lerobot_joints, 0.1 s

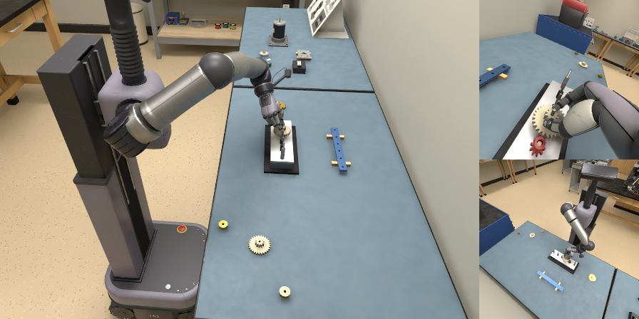R joints 126 -14 57 82 106 98 3, 482 72 81, 48 -6 -87, -9 -100 2, 8, tips 13 24 104, 13 51 106, 5 37 53, -8 36 47. Torso joints 676. Base. Camera 414 -879 770, -5 75 -66, 100 8 0
{"j1.pos": 126.5, "j2.pos": -13.5, "j3.pos": 57.3, "j4.pos": 81.8, "j5.pos": 105.9, "j6.pos": 97.8, "j7.pos": 2.6, "grip.pos": 10, "thumb_x.pos": 13.1, "thumb_y.pos": 23.8, "thumb_z.pos": 104.3, "index_x.pos": 12.9, "index_y.pos": 51.4, "index_z.pos": 105.7, "middle_x.pos": 5.3, "middle_y.pos": 37.5, "middle_z.pos": 53.0, "ring_x.pos": -8.2, "ring_y.pos": 35.7, "ring_z.pos": 46.6, "t1.pos": 675.6, "forward.pos": 0.0, "left.pos": 0.0, "turn_left.pos": 0.0}

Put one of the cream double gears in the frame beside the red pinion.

{"j1.pos": 125.1, "j2.pos": -14.1, "j3.pos": 56.3, "j4.pos": 81.9, "j5.pos": 105.3, "j6.pos": 96.7, "j7.pos": 3.7, "grip.pos": 0, "thumb_x.pos": 13.7, "thumb_y.pos": 37.0, "thumb_z.pos": 100.4, "index_x.pos": 15.0, "index_y.pos": 38.4, "index_z.pos": 101.4, "middle_x.pos": 5.3, "middle_y.pos": 37.0, "middle_z.pos": 53.6, "ring_x.pos": -8.1, "ring_y.pos": 35.2, "ring_z.pos": 47.0, "t1.pos": 675.7, "forward.pos": 0.0, "left.pos": -0.1, "turn_left.pos": 0.0}
